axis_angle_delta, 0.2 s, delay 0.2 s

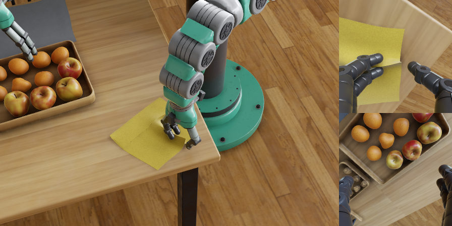R 706 -433 233, 0 0 -100, 9 100 0, 126, tips 0 -75 146, 12 74 147, -12 74 147. L 760 37 29, 0 0 -100, 57 82 0, 37, tips 0 28 145, 12 -27 147, -12 -26 147. Camera 1632 198 1259, -61 -13 -78, -19 98 -2

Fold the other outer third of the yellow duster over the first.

right position: 0.0 0.0 0.0
left position: 0.1 -0.3 -0.5; rotation: 0.02 0.15 0.99 0.1; gripper: 3.7; thumb: 0.0 0.0 0.0; index: 0.0 0.0 0.0; middle: 0.0 0.0 0.0
